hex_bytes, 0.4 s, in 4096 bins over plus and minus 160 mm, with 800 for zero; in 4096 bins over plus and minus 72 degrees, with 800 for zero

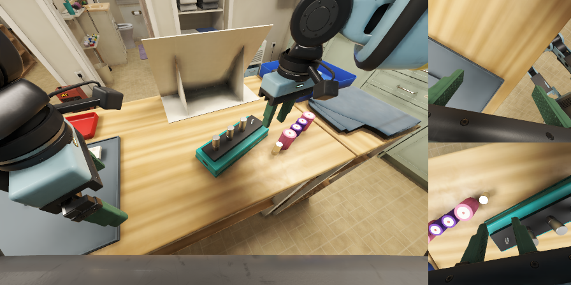R 157 252 284, 1 100 0, -91 1 -41, 38. L -185 237 92, 0 100 0, 66 0 -75, 110. Base. Head 0 51. Camera 384, 0 77 63, 100 0 0

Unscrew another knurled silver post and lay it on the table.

6FE8F280280580EBF1B04800800800800800800000800800800800800
